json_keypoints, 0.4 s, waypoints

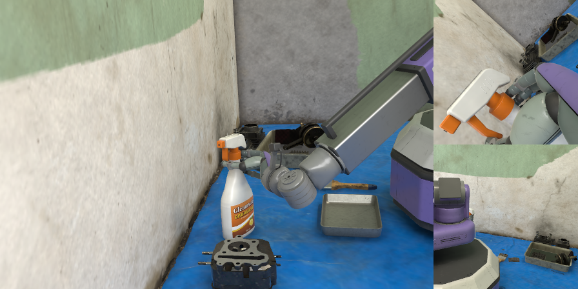R 414 588 210, 88 48 0, 48 -88 0, 49, tips 14 13 122, 21 78 123, 4 76 122, -13 77 119, -28 86 105. Camera -545 1281 591, 80 -54 -28, -58 -82 -7
{"arm": {"points": [308.8, 529.7, 209.7, 397.2, 617.9, 210.0, 430.5, 557.5, 210.1], "thumb": [14.3, 12.8, 122.4], "index": [20.7, 77.6, 122.7], "middle": [3.6, 75.8, 122.4], "ring": [-12.8, 77.5, 119.1], "little": [-27.8, 86.0, 105.3]}}

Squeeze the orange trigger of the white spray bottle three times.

{"arm": {"points": [303.5, 522.5, 246.3, 395.7, 603.8, 246.8, 421.5, 557.1, 246.7], "thumb": [16.4, 22.1, 121.1], "index": [20.3, 68.8, 122.0], "middle": [3.7, 72.2, 121.7], "ring": [-12.7, 74.6, 118.6], "little": [-28.2, 85.4, 105.9]}}
